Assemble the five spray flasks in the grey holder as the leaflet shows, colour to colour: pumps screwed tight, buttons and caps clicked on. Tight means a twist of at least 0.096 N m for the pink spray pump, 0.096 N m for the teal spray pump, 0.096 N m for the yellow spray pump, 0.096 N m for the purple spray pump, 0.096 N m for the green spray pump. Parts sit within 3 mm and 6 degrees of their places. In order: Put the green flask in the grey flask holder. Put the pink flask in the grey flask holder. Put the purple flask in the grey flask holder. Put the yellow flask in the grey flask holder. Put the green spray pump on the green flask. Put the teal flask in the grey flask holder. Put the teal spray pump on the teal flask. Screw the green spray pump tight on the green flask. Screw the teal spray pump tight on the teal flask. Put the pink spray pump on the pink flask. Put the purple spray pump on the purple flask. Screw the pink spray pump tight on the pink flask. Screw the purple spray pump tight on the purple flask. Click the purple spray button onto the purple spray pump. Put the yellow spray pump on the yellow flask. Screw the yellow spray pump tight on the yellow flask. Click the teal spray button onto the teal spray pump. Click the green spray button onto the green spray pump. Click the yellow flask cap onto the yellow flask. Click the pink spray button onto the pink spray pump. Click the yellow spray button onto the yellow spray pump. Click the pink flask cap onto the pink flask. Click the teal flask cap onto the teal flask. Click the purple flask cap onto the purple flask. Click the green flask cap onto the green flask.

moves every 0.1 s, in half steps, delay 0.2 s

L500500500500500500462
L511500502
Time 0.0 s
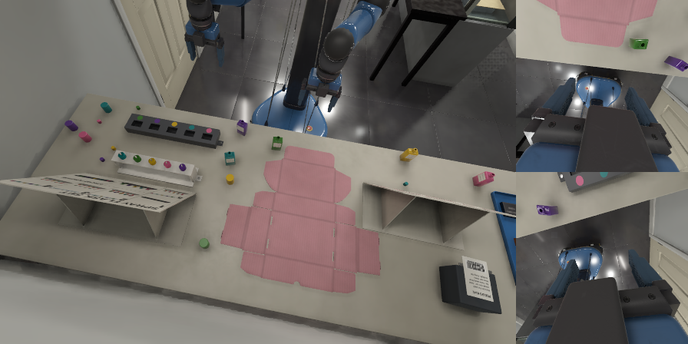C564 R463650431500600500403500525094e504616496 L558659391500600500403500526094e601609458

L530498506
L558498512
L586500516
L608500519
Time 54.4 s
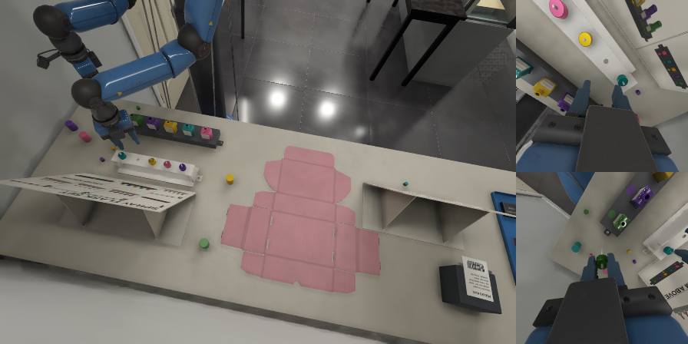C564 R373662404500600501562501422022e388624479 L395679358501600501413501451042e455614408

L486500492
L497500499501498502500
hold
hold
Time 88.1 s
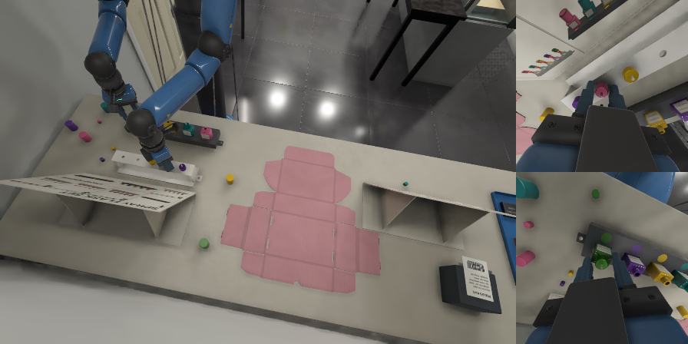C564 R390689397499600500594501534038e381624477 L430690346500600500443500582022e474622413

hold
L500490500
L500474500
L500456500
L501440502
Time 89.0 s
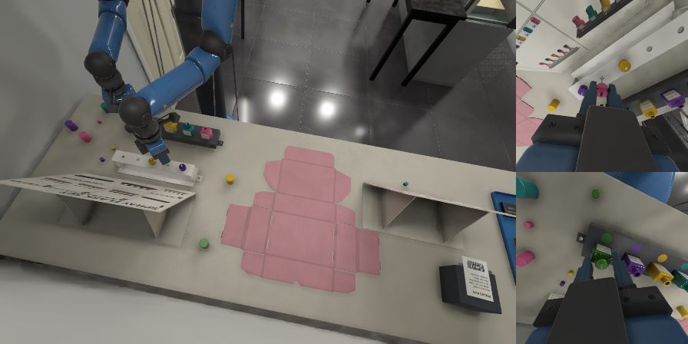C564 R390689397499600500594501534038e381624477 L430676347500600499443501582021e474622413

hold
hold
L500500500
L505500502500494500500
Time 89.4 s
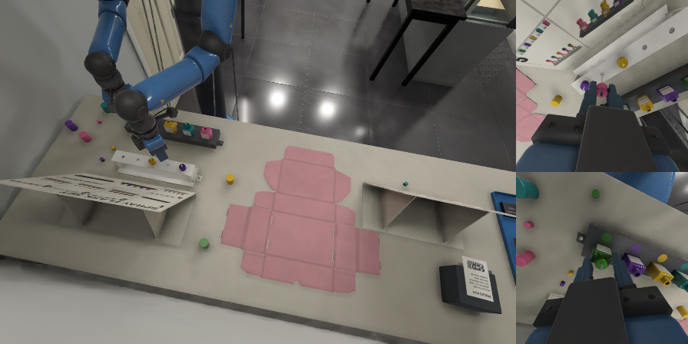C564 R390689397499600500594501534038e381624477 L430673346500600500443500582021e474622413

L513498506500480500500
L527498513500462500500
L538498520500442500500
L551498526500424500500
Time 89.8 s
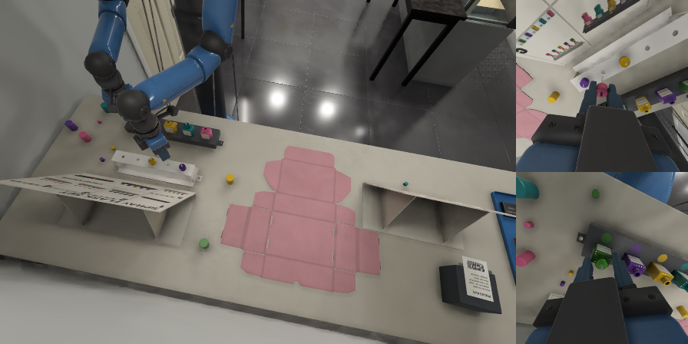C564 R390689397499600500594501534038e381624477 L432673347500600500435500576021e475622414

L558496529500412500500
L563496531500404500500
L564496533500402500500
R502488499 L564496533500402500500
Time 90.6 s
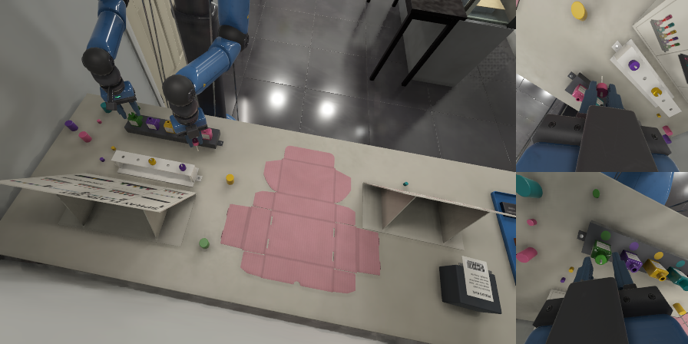C564 R390684397500600500593501537038e381624477 L458672360500600500412500453021e487626432

R556482444502414499500 L563498531500400500500
R565496436500404500500 L565498531500402500500
R567500436500400500500 L565498531502402499500
R567502436500398500500 L563496531502402499500
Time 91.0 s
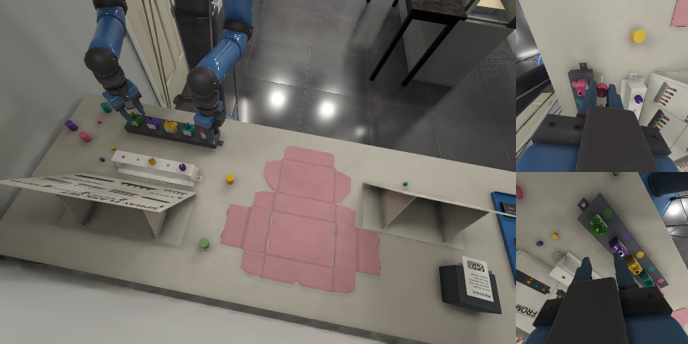C564 R402678385499600500553500585042e382626462 L474671368500600500477500403021e491626445

R567502436500400500500 L562496532499402498500
R567502436499400498500 L556496530499412498500
R565502436499398498500 L551498526500424500500
R565502436500398500500 L537498518502442499500
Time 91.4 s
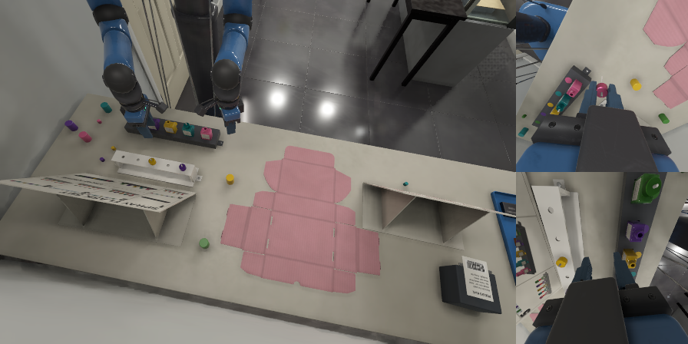C564 R417679371499600500479500598042e389625445 L488670374499600500547500412021e490625453

R567500436500400500500 L523498510501464497500
R567500436499400498500 L513500506499482498500
R565502436499400498500 L505500502500492500500
R559502443500410500500
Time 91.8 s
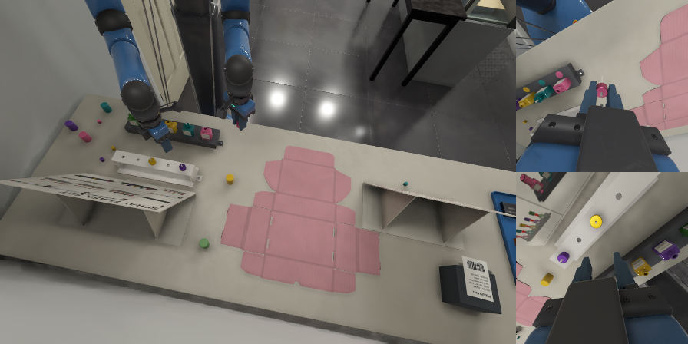C564 R432679356500600500417500556042e397620429 L494670377500600500572500431021e488624456

R550500453500424500500
R536500465499444498500
R524500478499464498500
R513498489500480500500
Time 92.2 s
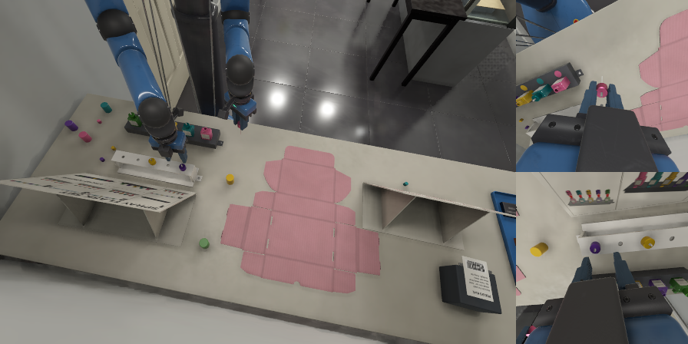C564 R443680345500600500400500501042e406613416 L494670377500600500573500432021e488624455

hold
hold
hold
hold
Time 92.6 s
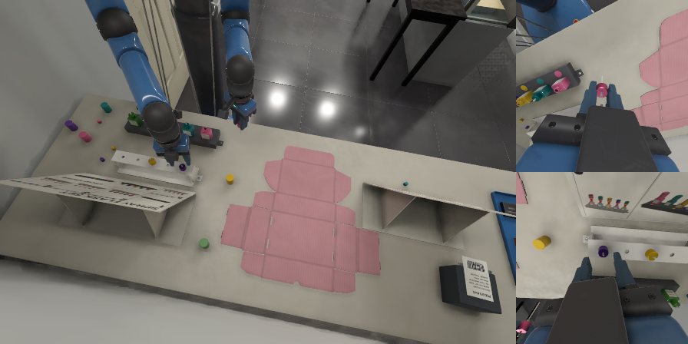C564 R444680344500600500400500492042e407612414 L494670377500600500573500431021e488624455

L500500500
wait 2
R498514501
R496528500
R496536500
R498538501
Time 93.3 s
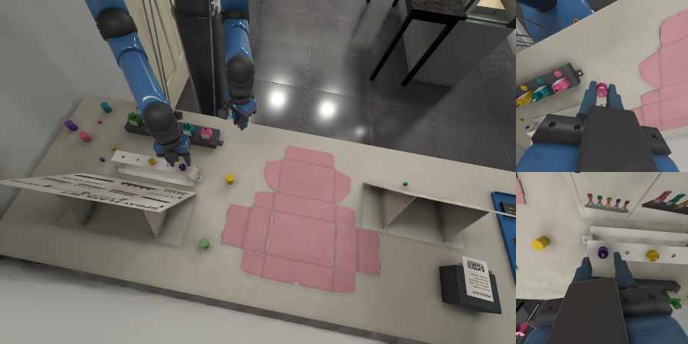C564 R444682344500600500400500493042e407612414 L494670377500600500573500431021e488624455

R500530500
R500520500
R500510500
hold
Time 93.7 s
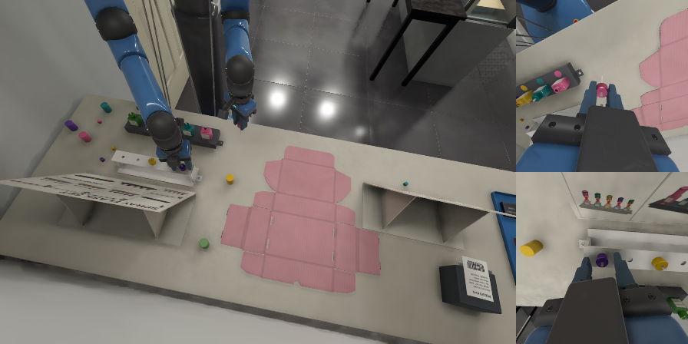C564 R444690344500600500400500493042e408610412 L494670377500600500573500431021e488624455

hold
R500500500500500500470
hold
hold
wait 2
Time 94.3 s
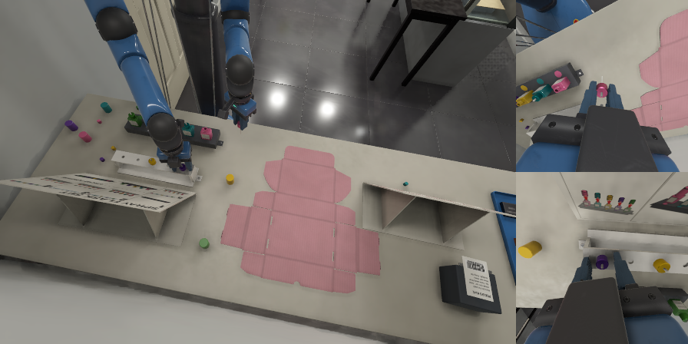C564 R444690344500600500400500493042e408610412 L494670377500600500573500431021e488624455

hold
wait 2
R500496500
R500482500
R500466500
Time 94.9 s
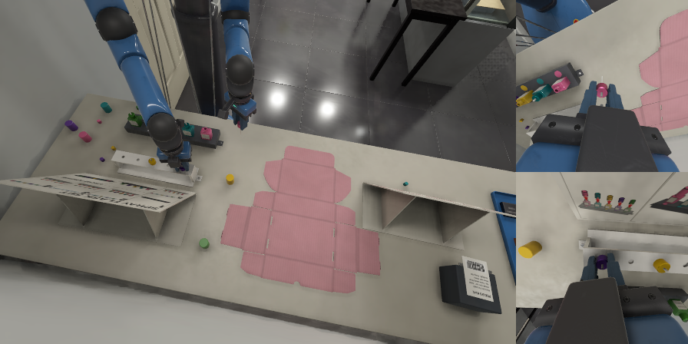C564 R444690344500600500400500493022e408610412 L494670377500600500573500431021e488624455

R499448503
R499436503
R500442500
R500458500
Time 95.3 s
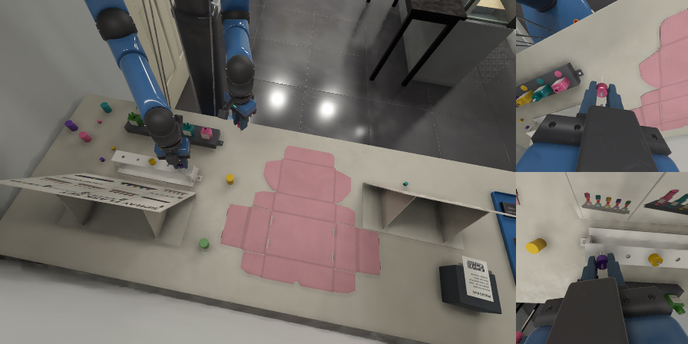C564 R444681344500600500400500493022e406612414 L494670377500600500573500431021e488624455

R500478500
hold
hold
R493498509500486500500
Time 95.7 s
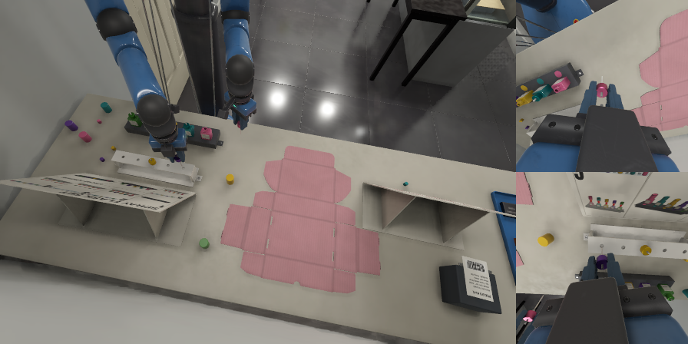C564 R444674344500600500400500493022e406612415 L494670377500600500573500431021e488624455

R483496522499468498500
R472494539499446498500
R461494554500428500500 L494498502
R452492565501410502500 L479498506
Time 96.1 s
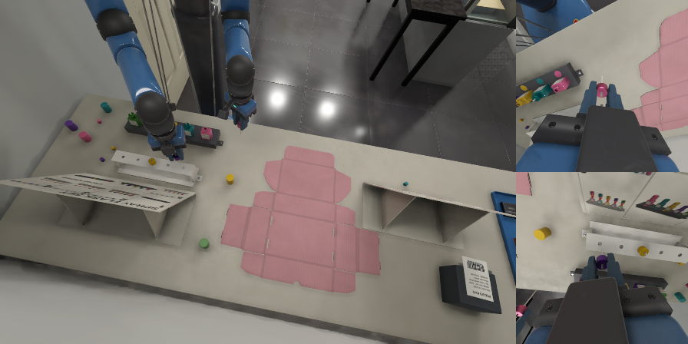C564 R441673347501600500403501476022e403616420 L494670377500600500573501431021e488624455

R446490572501398502500 L457496510
R443490575501394502500 L427492515
R444492577500394500500 L400490519
R444492577500394500500 L391492523501498502500
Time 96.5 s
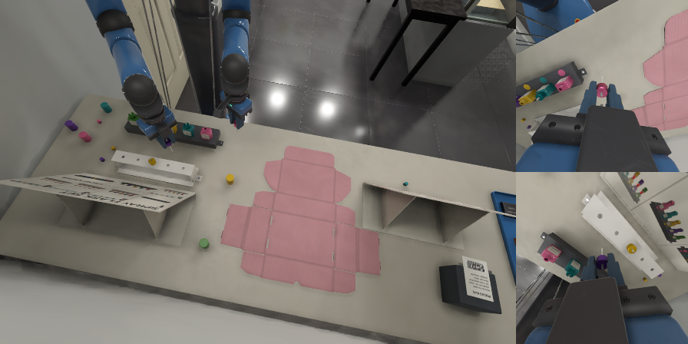C564 R431671362501600500442500419022e394623435 L487670379500600500573500432021e491624457

R445492575501394502500 L397498522
R444492573501394502500 L422506515
R446492572501396502500 L452512508
R452494565501406502500 L476508505
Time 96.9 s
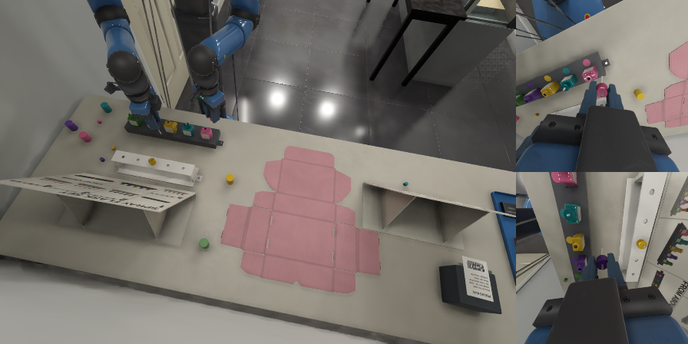C564 R419669378501600500518499402022e386626452 L465669383501600500573500432021e498624454

R459500556501420502500
R472508539502444499500
R483514524502466499500
R493510509501484502500
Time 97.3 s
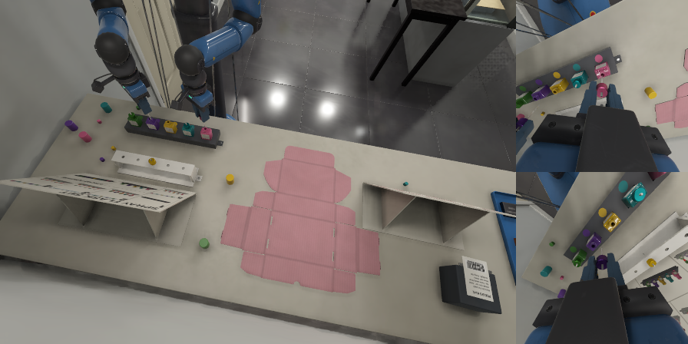C564 R410668391500600500571500430022e381626464 L460670384500600501573501432021e498624453

hold
hold
hold
hold
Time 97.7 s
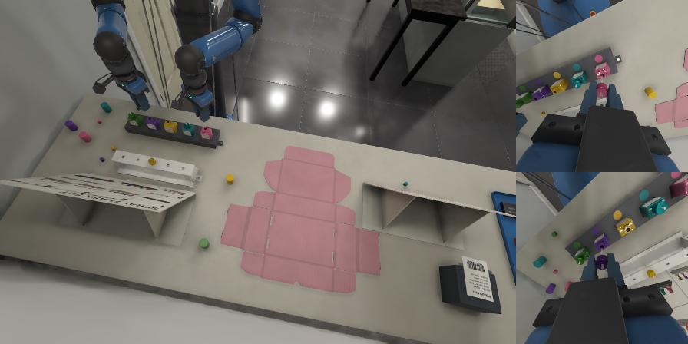C564 R407670394500600501581501442022e380626467 L460670384500600501573501432021e498624453

R498502501 L500502500
R498506501 L499506498
R500516500 L499518498
R500530500 L500530500
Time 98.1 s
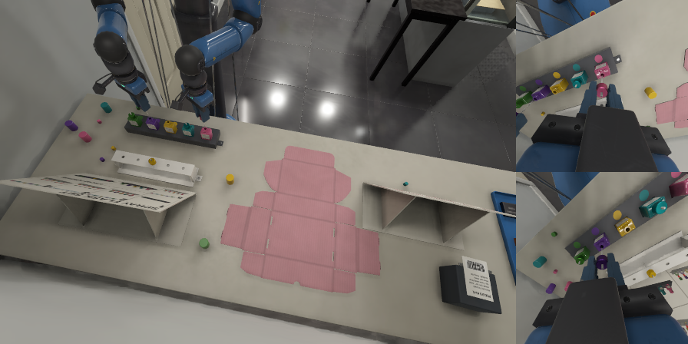C564 R407671394500600501581501442022e380626467 L460671384500600501573501432021e498624453

R500544500 L502542499
R500550500 L500550500
R500548500 L501548502
R500540500 L501540502
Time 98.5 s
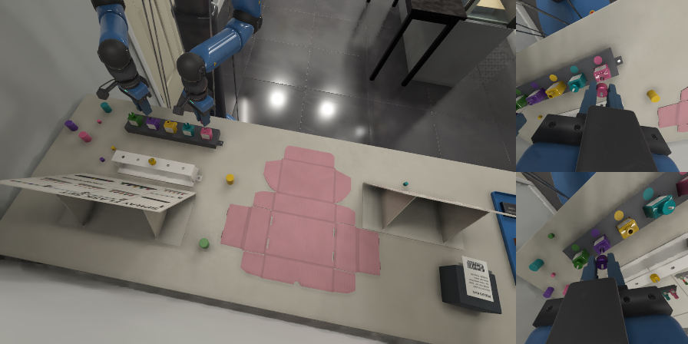C564 R407678394499600501581501442022e380626468 L460678384500600501573501432021e498624454

R500530500 L500530500
R500520500 L500522500
R500510500
hold
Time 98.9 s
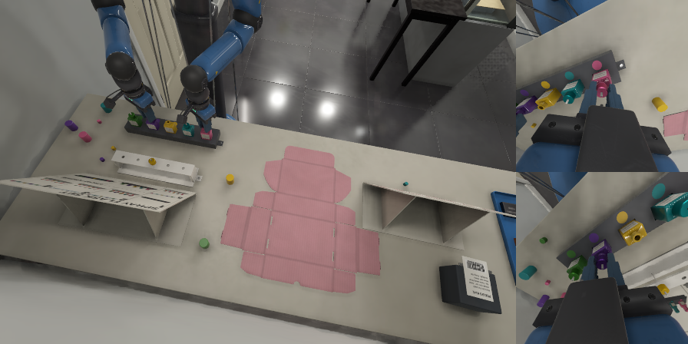C564 R407687394499600501581501442022e380626468 L460687384500600501573501432021e498624454

R500504500 L500506500500500500500
hold
R500504500500504500500 L500506500500504500500
R500504500500532500500 L500506500500532500500
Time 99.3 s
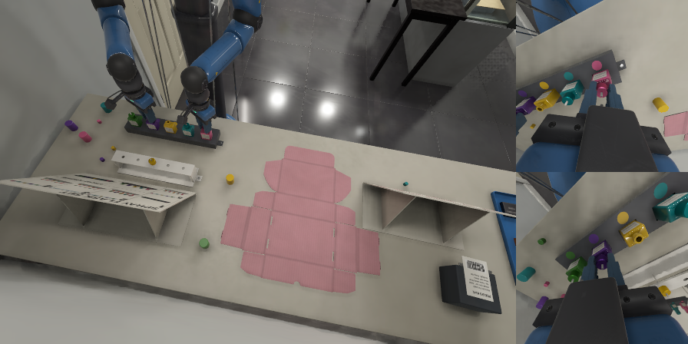C564 R407687394500600500581500442022e380626468 L460687384500600500573500432021e499624454

R500504500500564500500 L500506500500564500500
R500504500500592500500 L502506499500592500500
R502504499502610499500 L502506499500610500500
R502504499502618499500 L501506502500618500500
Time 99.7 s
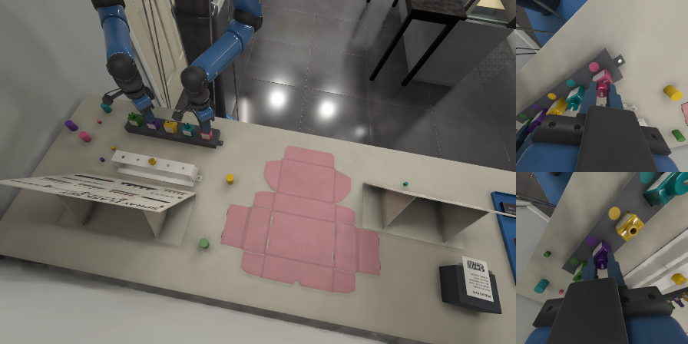C564 R407687394500600500549500413022e379626469 L460687384500600500538500408021e499624454

R502504499500618500500 L501506502502620499500
R503504501500618500500 L502506499502620499500
R502504499500620500500 L502506499500618500500
R502504499499620498500 L503506501500618500500
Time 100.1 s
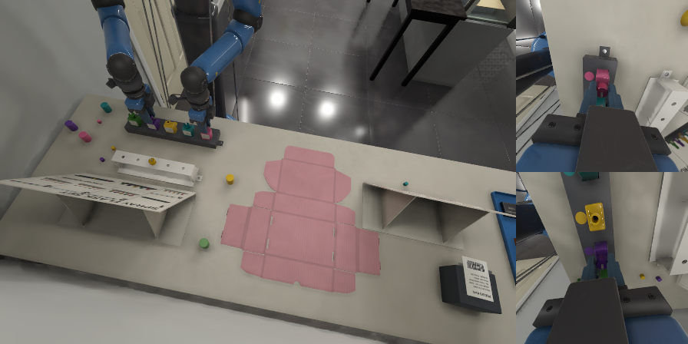C564 R407687394500600500464500407022e379626469 L460687384500600500452500412021e498624454

R502504499499620498500 L503506501499620498500
R502504499502620499500 L502506499499620498500
R504504499502618499500 L502506499502620499500
R504504499500618500500 L502506499502620499500
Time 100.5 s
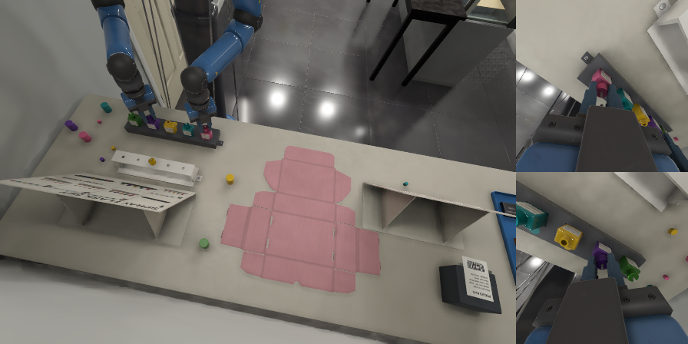C564 R407687394500600500404500470022e379626469 L460687384500600499402500482021e499624454

R502504499499620498500 L503504501499618498500
R501504497499620498500 L503504501499618498500
R503502497500618500500 L502504499502620499500
R503502497500618500500 L502504499502620499500
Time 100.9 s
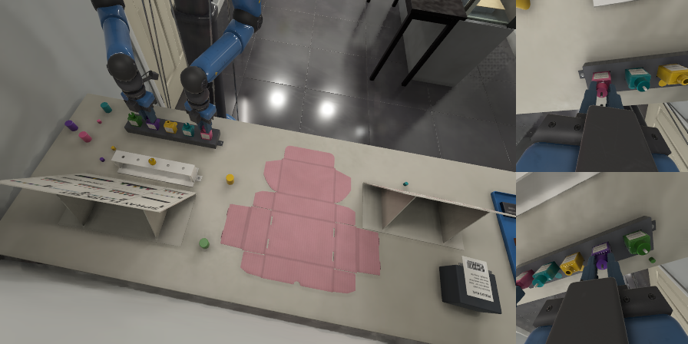C564 R407687394500600500417500556022e379626469 L460687384500600499424501565021e499624454

R501502497499620498500 L502502499500618500500
R501502497497620499500 L502502499499620498500
R501502497498620501500 L502502499499620498500
R501500497500620500500 L502500499500620500500
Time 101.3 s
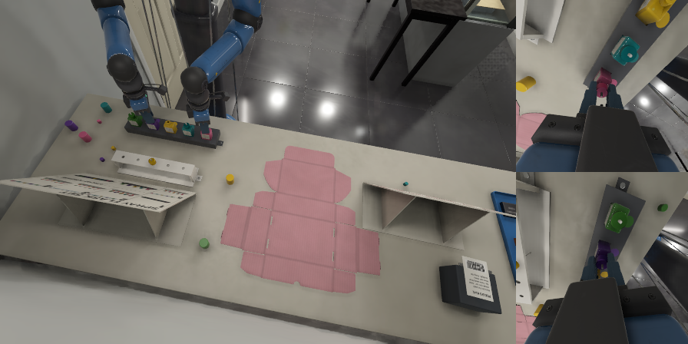C564 R407687394500600500492500600022e379626468 L460687384500600500504500600021e499624454

R501500497499616498500 L502500499500616500500
R502500499498600501500 L502500499500600500500
R500500500498580501500 L500500500500580500500
R499500498500546500500 L500500500499546498500
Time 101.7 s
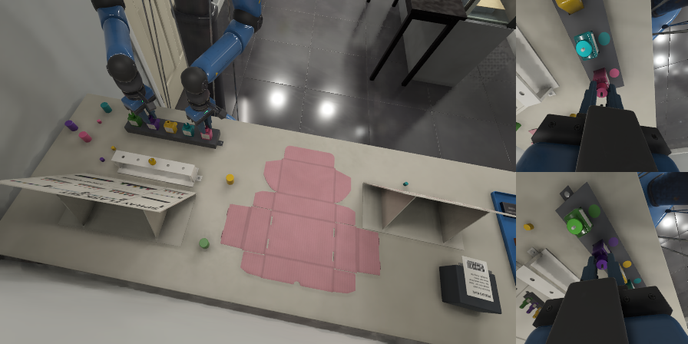C564 R407687394499600500569500572022e380626468 L460687384499600500577500563021e499624454

R499500498500516500500
L502500499500502500500
hold
hold
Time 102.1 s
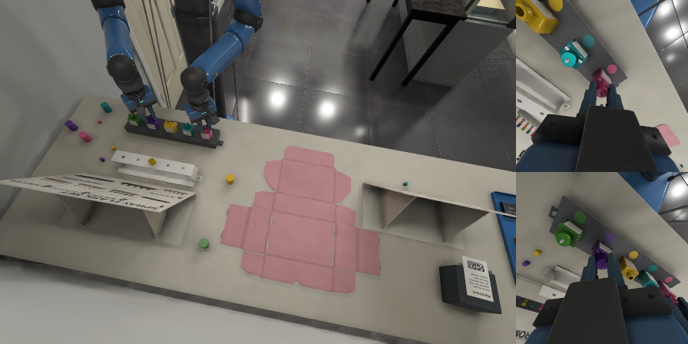C564 R407687394500600501583500556022e380626468 L460687384500600500589500546021e499624454

R500500500498500501515 L500500500500500500515
R500500500498500501509 L500500500500500500510
hold
hold
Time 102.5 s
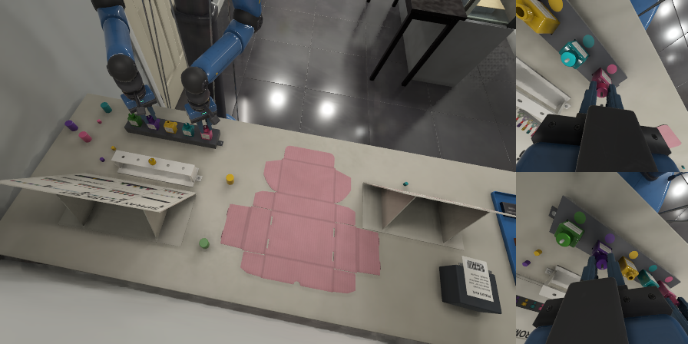C564 R407687394500600500583500556022e379626469 L460687384499600500589501546021e499624454

hold
hold
hold
hold
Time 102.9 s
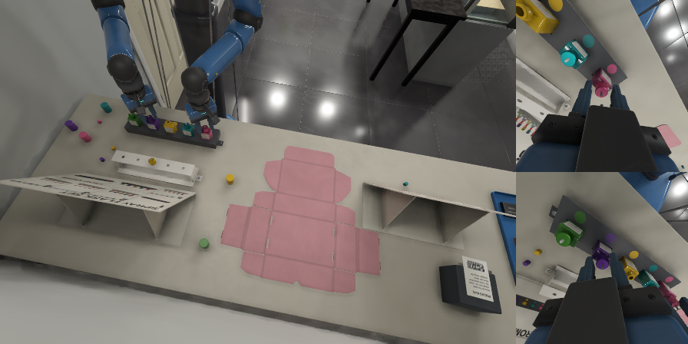C564 R407687394499600500583501556031e379626469 L460687384499600500589501546036e499624454

hold
hold
R500500500500494500500 L500500500500494500500
R502500499500468500500 L500500500500468500500
